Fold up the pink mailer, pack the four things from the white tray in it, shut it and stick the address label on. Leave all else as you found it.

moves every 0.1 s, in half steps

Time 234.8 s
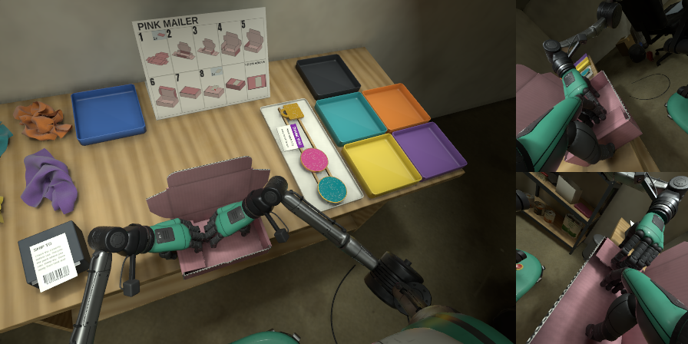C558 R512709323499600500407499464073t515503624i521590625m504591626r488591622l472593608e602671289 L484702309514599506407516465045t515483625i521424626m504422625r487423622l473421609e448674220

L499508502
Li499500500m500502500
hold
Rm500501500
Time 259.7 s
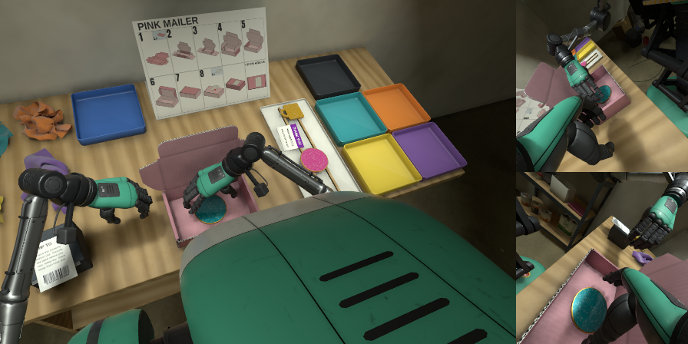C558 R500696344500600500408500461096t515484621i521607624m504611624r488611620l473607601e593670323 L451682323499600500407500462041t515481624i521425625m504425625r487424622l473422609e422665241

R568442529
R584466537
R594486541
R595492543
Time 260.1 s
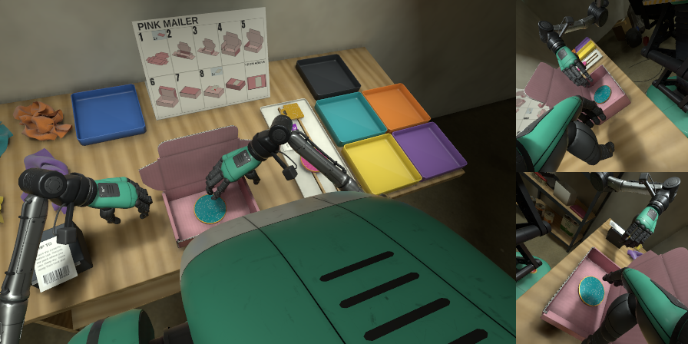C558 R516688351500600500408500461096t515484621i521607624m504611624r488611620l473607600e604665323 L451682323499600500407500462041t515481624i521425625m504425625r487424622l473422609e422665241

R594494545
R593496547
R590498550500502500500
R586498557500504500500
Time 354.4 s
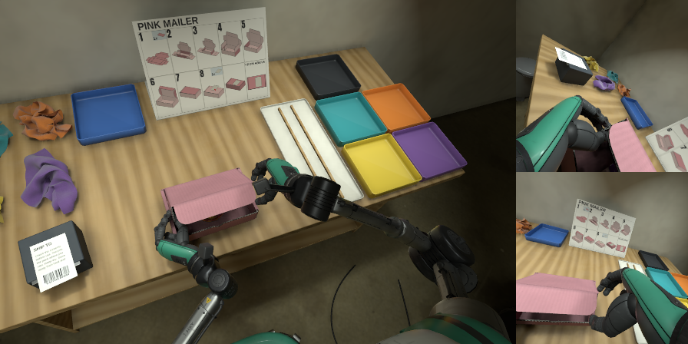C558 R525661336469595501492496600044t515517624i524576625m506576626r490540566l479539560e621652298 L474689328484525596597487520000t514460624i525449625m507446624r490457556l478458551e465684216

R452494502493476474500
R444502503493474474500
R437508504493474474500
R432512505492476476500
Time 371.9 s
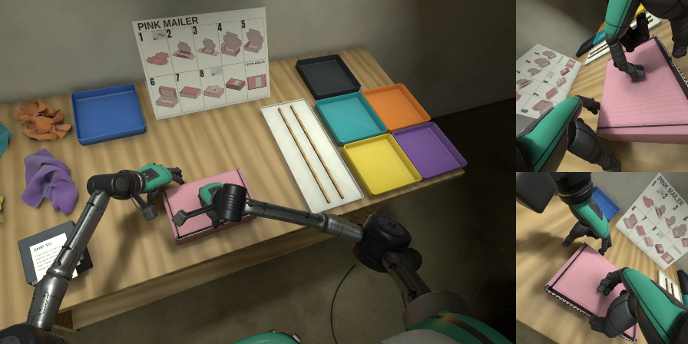C558 R499692331505599487461514591043t515518624i524576625m506576625r490540566l479539560e590653304 L466702350504600506438507422093t515507624i523399625m506399625r490460566l479461560e439644248

R500478500
R500476500
R500476500
R501476498
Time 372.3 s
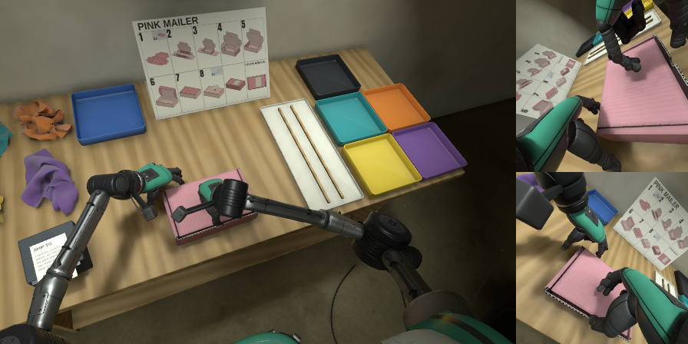C558 R499687331505599487462514591043t515518624i524576625m506576625r490540566l479539560e589652304 L466702350504600506438507422093t515507624i523399625m506399625r490460566l479461560e439643248

R501482498
R500492500
hold
hold
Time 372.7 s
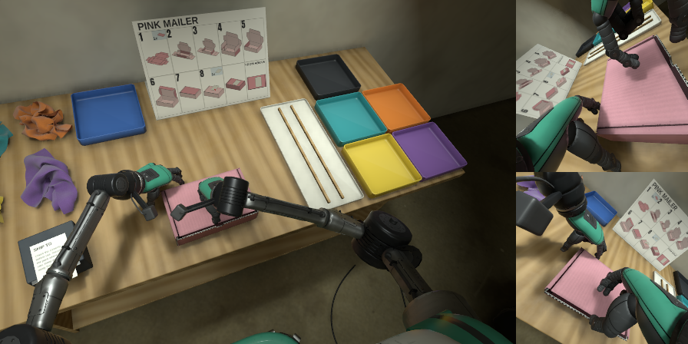C558 R499686331505599487461514591043t515518624i524576625m506576625r490540566l479539560e589651305 L466702350504600506438507422093t515507624i523399625m506399625r490460566l479461560e439644248

R499496508502486501500 L495466502
R498494516503472503500 L491436501499502502500
R500492523502464505500 L484428490502508511500
R501492520500466504500 L480446478501516520500
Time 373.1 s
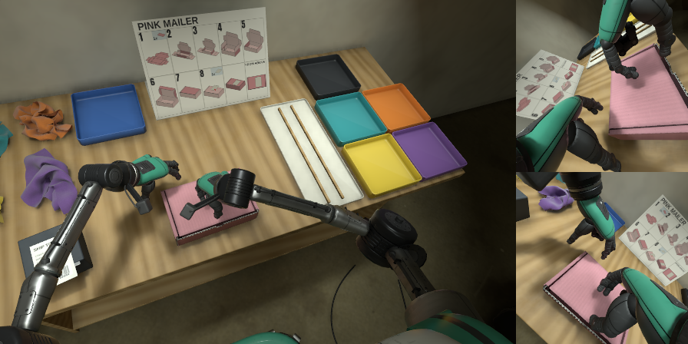C558 R498685335506599489444512582043t515518624i524576625m506576625r490540566l479539560e592650305 L463692349499600506434504425093t515507624i523399625m506399625r490460566l479461560e436640247

R500494513501478503500 L486468480501512515500
hold
hold
hold
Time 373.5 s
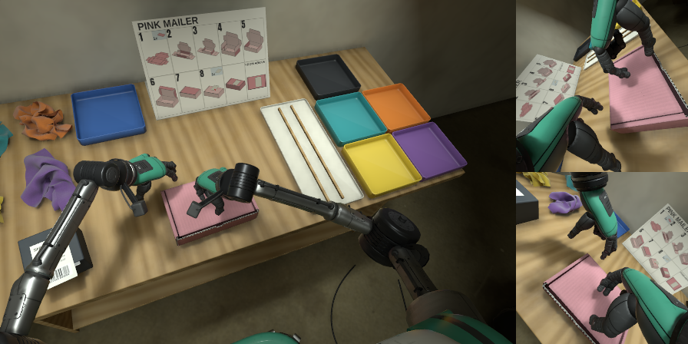C558 R498684336506599490439511579043t515518624i524576625m506576625r490540566l479539560e593650306 L462689347494600507432501427093t515507624i523399625m506399625r490460566l479461560e434637245

hold
L500498500
hold
hold
L500498500
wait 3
R501496509500486500500 L490480486500510511500t500495500i500507500m500506500
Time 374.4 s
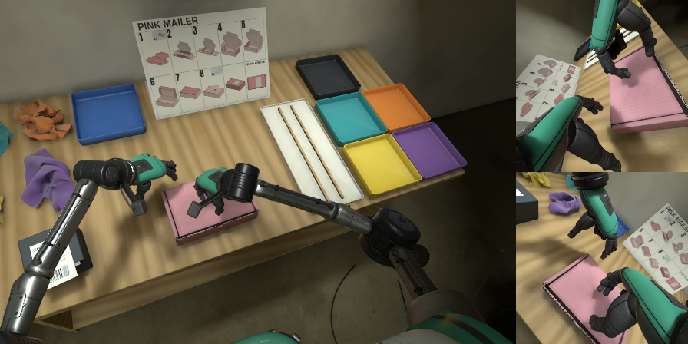C558 R498684336506599490439511579043t515518624i524576625m506576625r490540566l479539560e593650306 L462689347494600507431501427093t515507624i523399625m506399625r490460566l479461560e434637245

R500494517501472503500 L481460472502520524500t500490500i500512500m500511500
R501492522502466505500e514486507 L477448464502524529500t500489500i500512500m500512500
R499492521502464505500 L478452462502524529500t500490499i500512500m500512500
R501492522503464503500 L478460462502522529500t500490500i500513500m500512500e476466478
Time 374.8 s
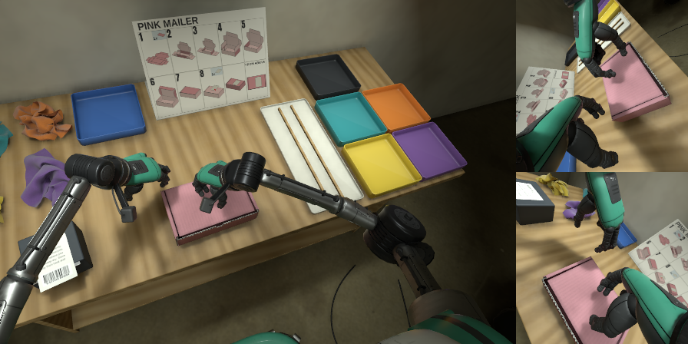C558 R498683340506600492423509564043t515518624i524576625m506576625r490540566l479539560e595648307 L457680341478597510422489438067t515495625i523413625m506412625r490460566l479461560e429632241

R499492521500464504500 L477470459502522530500t500489500i500512500m500512500
R499492521500466504500 L476484455500522528500t500489500i500512500m500512500
R499492521502466505500 L477496453500524528500t500490500i500505500m500507500
R499492521503464503500 L476500455500524528500t500491500i500505500m500505500
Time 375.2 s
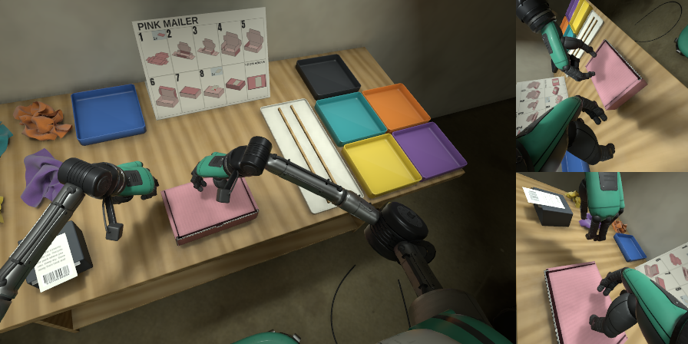C558 R498682344505600495410506543043t515518624i524576625m506576625r490540566l479539560e595646308 L451676332461590517417473451040t515482625i523428625m506427625r490460566l479461560e424628235

R501492522501464503500 L477502453500524530500t500498500
R498492523500464504500 L475500452502522529500t501489498i500509499m500508498r500500498l500500498
R499494521502464505500 L475502452502522529500t500499500i501500500m500501500r500500501l501500500
R501492522503466503500 L475502452500522528500t501491498i500503499m500504499r500500499l500500499
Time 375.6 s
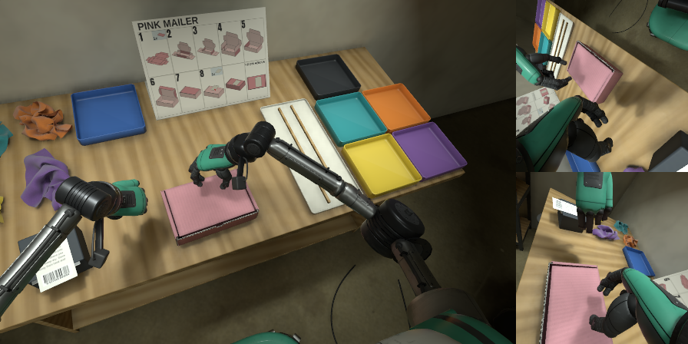C558 R498680349503600497402504518043t515518624i524576625m506576625r490540566l479539560e592644308 L446676323446580526417457464025t515473624i523434625m506432624r490460565l479461559e421626227

R501492522503466503500 L476502451500524528500t500503501i500496501m500498501r500500501l500500501
R501492522501464503500 L476502451502524529500
R499492521501464503500 L476504451502522529500
R499492521503464503500 L475506452500522530500m500499500
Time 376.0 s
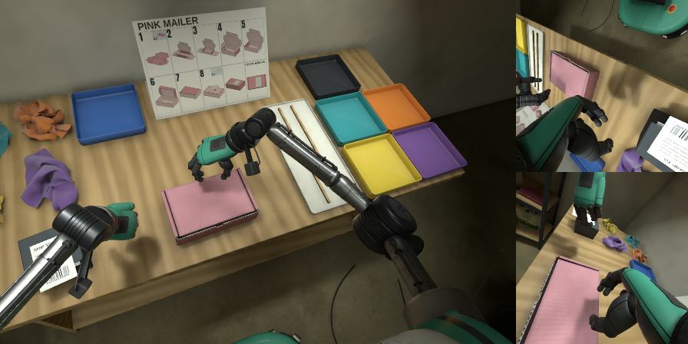C558 R498679354502600499400502493043t515518624i524576625m506576625r490540566l479539560e586641309 L440676313436568537423441476030t515476625i524430626m506431625r490460566l479461559e418624217

R499494521503468503500 L475508452500522530500
R500496513501478503500 L475512452502522529500
R500498504 L477518453502524529500
L477522453502524529500
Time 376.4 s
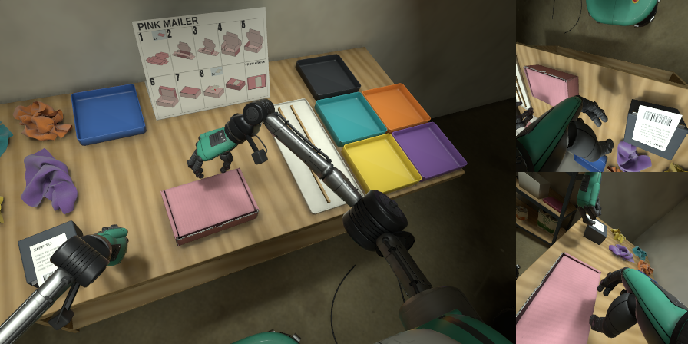C558 R497678357500600500403500477043t515518624i524576625m506576625r490540566l479539560e581638310 L435678304431553549434426487031t515476625i524430626m506430625r490460566l479461560e416623207

L477522453502522529500
L476520455502522529500
L476520455500522528500
L477522453502524529500
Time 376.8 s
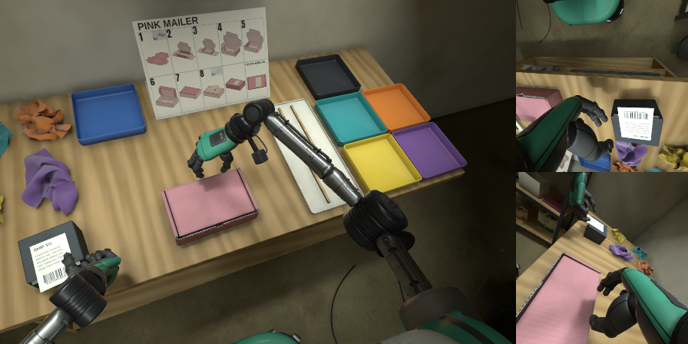C558 R497678357500600500403500477043t515518624i524576625m506576625r490540566l479539560e581638310 L430682295430539560449414496031t515476625i524430626m506430625r490460566l479461560e416622196

L477522453502524530500
L477522453502522530500
L476522455502522529500
L480524463502524529500
